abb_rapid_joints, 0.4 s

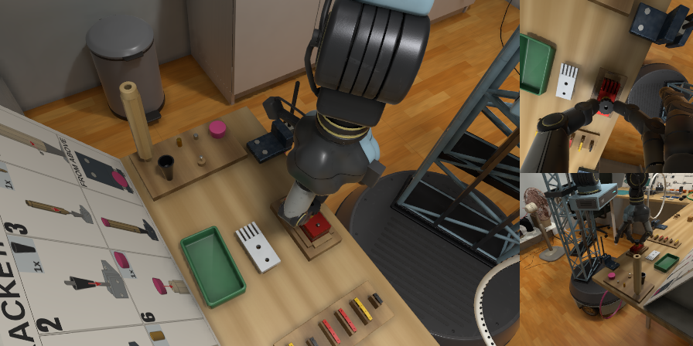R joints 84 43 56 131 -62 40 -155, 441 -287 72, 0 -1 -100, -99 10 0, 20, tips 0 -23 176, 30 98 176, 0 20 177, -30 95 176. Torso joints 479. Camera 744 -207 578, -49 -28 -83, -58 81 7
MoveAbsJ [83.8,42.9,56.5,131.1,-62.2,40.4,-154.8], vmax, fine, tool0;
g_MoveTo 19.6;
Set_thumb [0.0,-23.0,175.8];
Set_index [30.3,97.5,175.6];
Set_middle [0.0,19.8,177.5];
Set_ring [-30.3,94.8,175.7];
Set_torso [479.4];

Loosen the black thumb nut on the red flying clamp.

MoveAbsJ [83.3,42.5,55.8,131.1,-61.6,39.8,-152.0], vmax, fine, tool0;
g_MoveTo 18.9;
Set_thumb [0.0,-24.1,175.8];
Set_index [30.3,97.2,175.7];
Set_middle [0.0,20.9,177.5];
Set_ring [-30.3,94.4,175.9];
